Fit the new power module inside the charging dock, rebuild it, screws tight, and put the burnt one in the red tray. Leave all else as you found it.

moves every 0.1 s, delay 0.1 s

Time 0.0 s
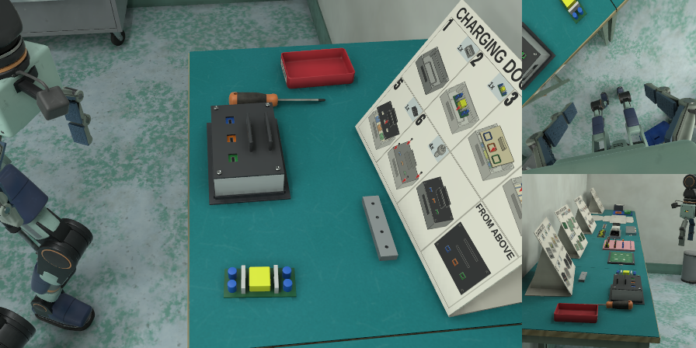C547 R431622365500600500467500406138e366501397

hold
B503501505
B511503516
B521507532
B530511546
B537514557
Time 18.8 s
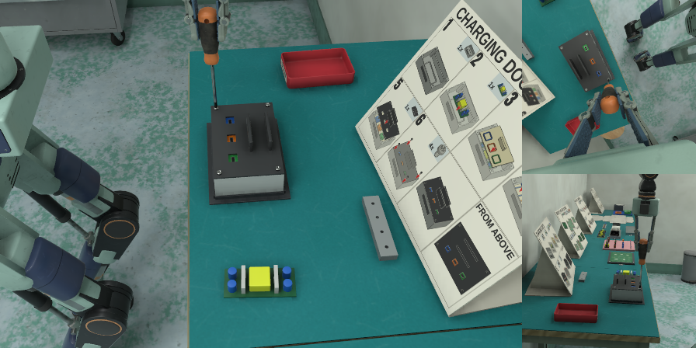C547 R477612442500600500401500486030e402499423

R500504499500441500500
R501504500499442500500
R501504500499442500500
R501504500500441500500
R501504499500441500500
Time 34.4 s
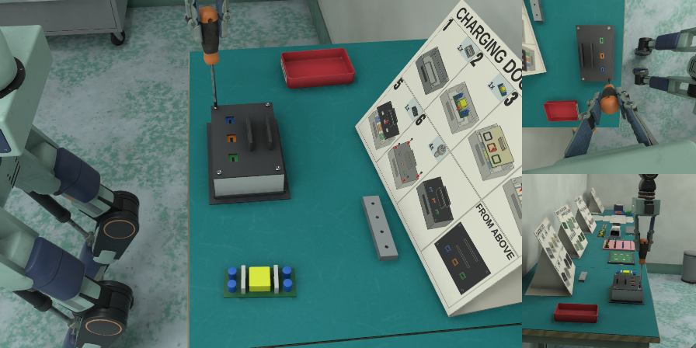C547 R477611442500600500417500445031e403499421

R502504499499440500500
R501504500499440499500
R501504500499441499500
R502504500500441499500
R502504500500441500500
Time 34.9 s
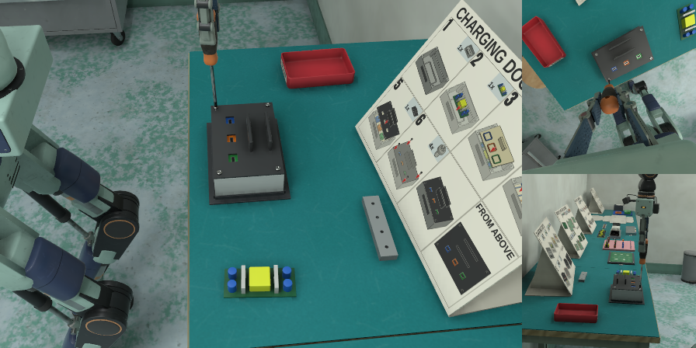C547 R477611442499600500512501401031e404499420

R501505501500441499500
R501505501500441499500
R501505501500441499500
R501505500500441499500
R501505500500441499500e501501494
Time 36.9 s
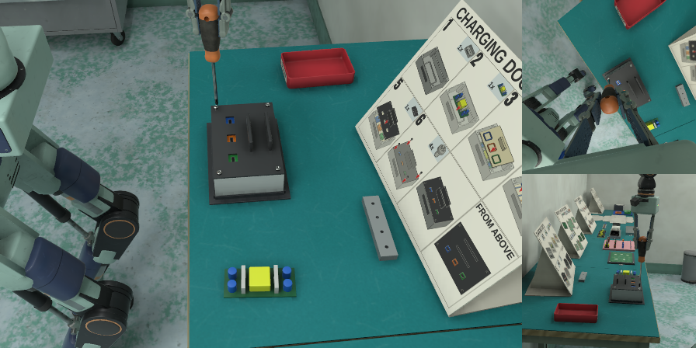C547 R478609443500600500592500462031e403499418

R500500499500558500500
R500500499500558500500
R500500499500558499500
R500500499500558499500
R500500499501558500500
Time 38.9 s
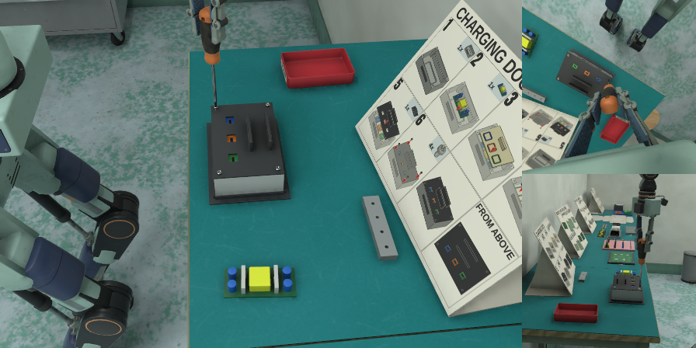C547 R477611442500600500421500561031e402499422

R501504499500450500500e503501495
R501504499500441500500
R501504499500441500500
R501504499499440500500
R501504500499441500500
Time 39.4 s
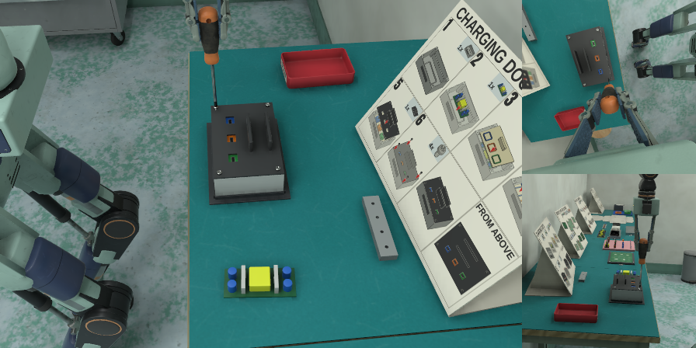C547 R477611442500600500407500464031e403499421

R502504499499442500500
R502504499500441500500
R501504500500440500500
R501504500499441499500
R501505501499441499500
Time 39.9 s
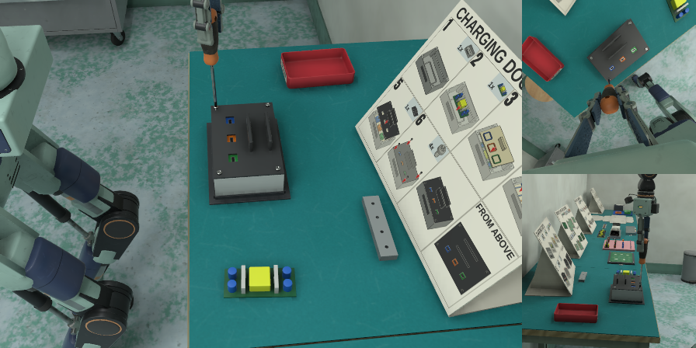C547 R477611442499600500490500400031e404499420

R501505500500441499500e503501494
R501505500500441500500e502501493
R501505500500442499500
R501505501499441499500
R501505501500440499500
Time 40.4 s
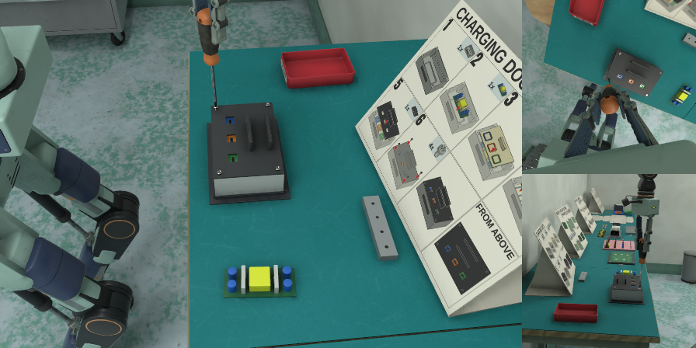C547 R477611443499600500584501446031e405500417

R501505500500440500500
R500505500500441499500
R500505500500441499500
R500505500500441499500e502501492
R500505500500441500500
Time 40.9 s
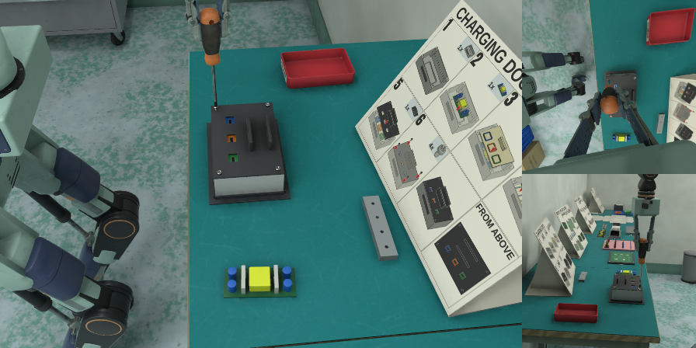C547 R477611443499600500586501551031e405500415

R500504500500444500500
R500499500500465499500
R500495500500492499500
R500493500500522499500
R500496500500546499500
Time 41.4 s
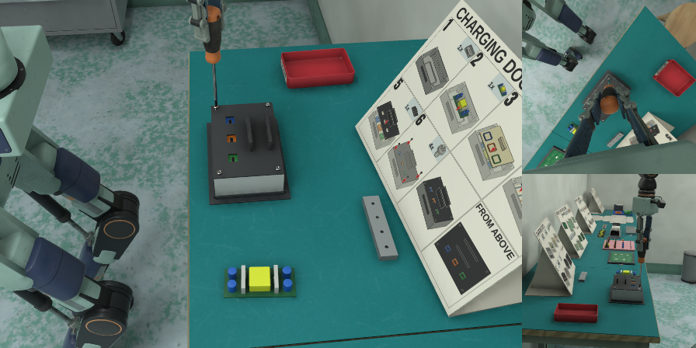C547 R477609443500600500561500579031e404500414

R501499501500556500500
R502500500500557500500
R502500500500557499500
R501500500501558499500
R500500499501557500500
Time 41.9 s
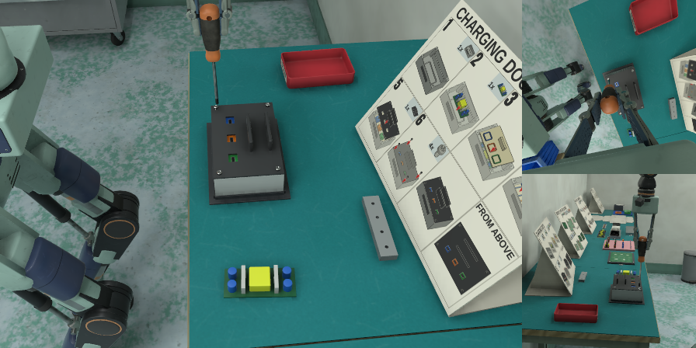C547 R478609443500600500598500482031e403499417

R501500499500558500500
R501500499500558500500
R500500499500558499500
R500500499500557499500
R500500499500558500500
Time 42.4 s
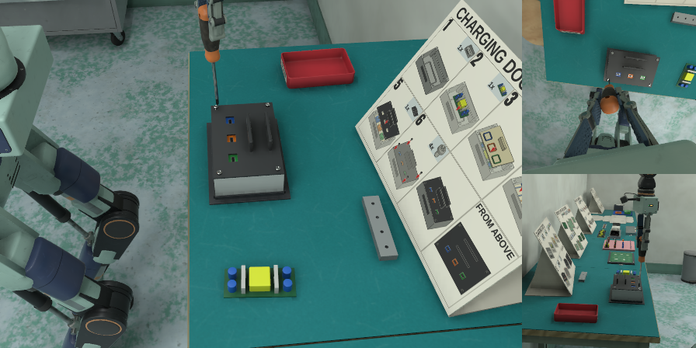C547 R478609442500600500529500404031e403499419

R500500499500558500500
R499500499500558500500
R498500499501558499500
R499500499501558499500
R499500499500558500500
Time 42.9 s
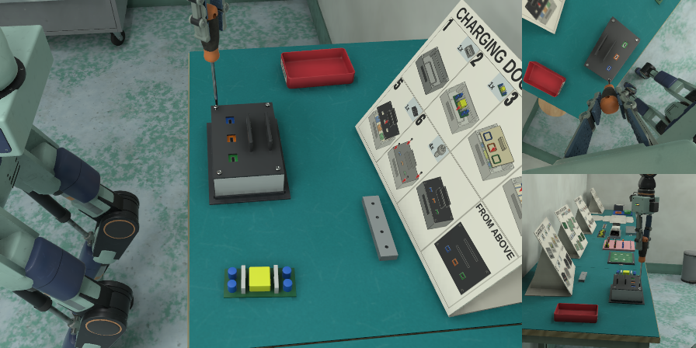C547 R478610442500600500427500432031e402499420

R499500500500558500500
R499500501500557499500
R498499501500558499500
R499500501500558500500
R499501500500554500500
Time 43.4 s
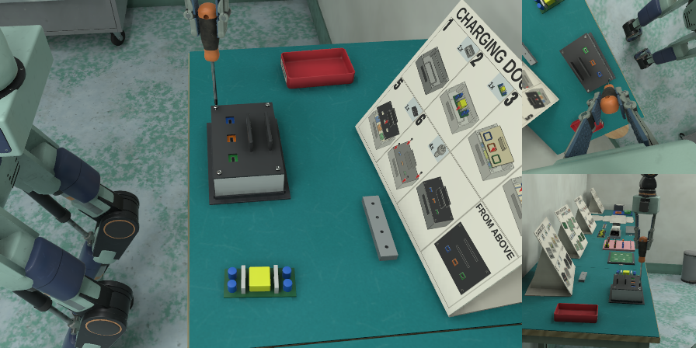C547 R477610442500600500406500535031e401499422

R499505500500533500500
R499508500
R500507500
R500505500500500500500
hold
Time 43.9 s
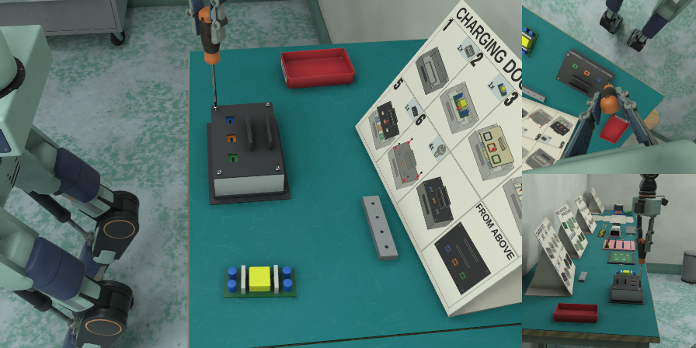C547 R477611442500600500421500561031e402499422

hold
R501504500500475500500
R501503500499450500500e503501495
R501503500499442500500
R501503499500442500500
R502502499500440500500
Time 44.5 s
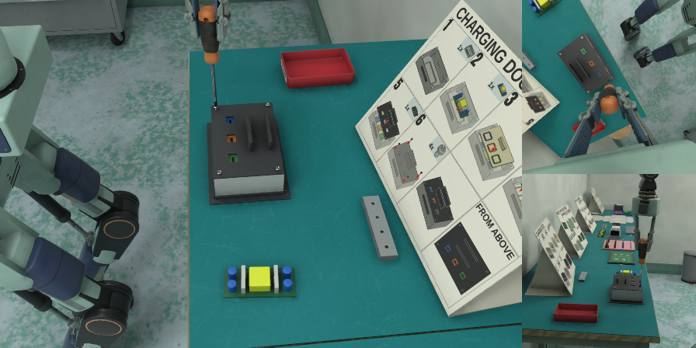C547 R477611442500600500400500497031e403499420

R502502499500440500500
R502502500499441500500
R501502500499442500500
R502502500500441500500
R501502500500441500500
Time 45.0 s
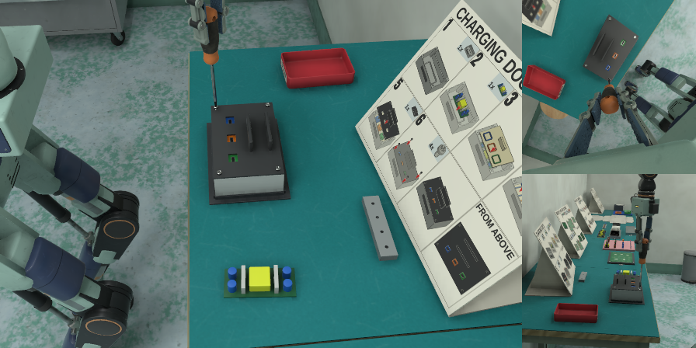C547 R477611442499600500458500409031e404499419

R501502501500441499500
R501502501499441499500e501501494
R501502501500441499500
R501502500500442500500
R501502501500441500500
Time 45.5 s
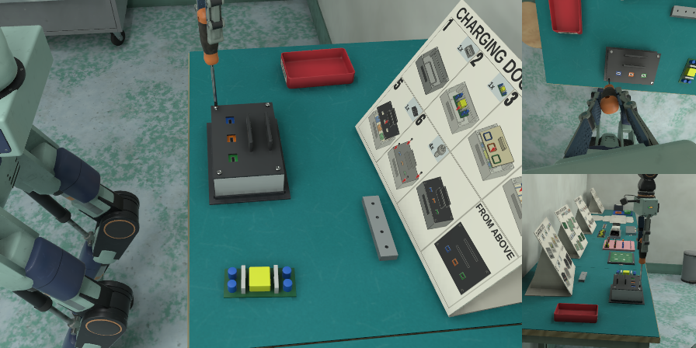C547 R478611442499600500562501422031e404500417

R501502501500440500500
R500502500500441500500
R500502500500441499500
R500502500500442499500
R500502500500440500500e502501491
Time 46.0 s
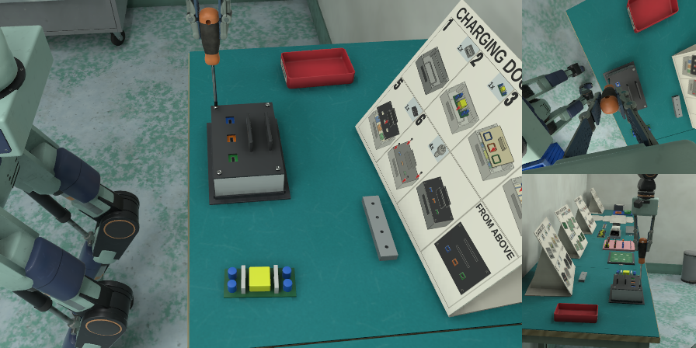C547 R477611443500600500598500520031e405500415

R500502500500440500500
R499502500500445500500
R500502500500465500500
R500502500500487500500
hold
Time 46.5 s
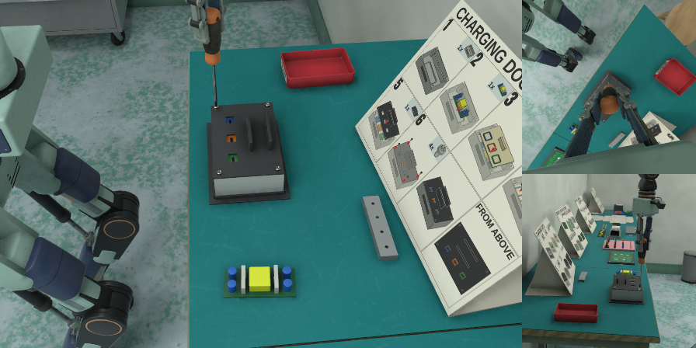C547 R477611443500600500549500587031e406500411

hold
R500497500
R500492500500501500500
R501490498500511500500
R501492496500523500500
